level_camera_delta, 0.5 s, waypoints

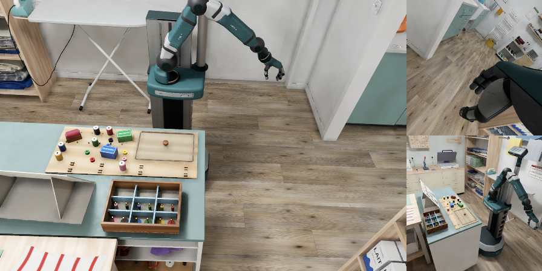R 437 1007 1393, 5 100 0, 100 -5 0, 41, tips 15 19 124, 21 75 125, 4 75 125. Base. Camera 1133, 4 73 68, 100 -6 0

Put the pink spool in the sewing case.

R500500501500500500499t500500500i500500500m500500500 B515500491
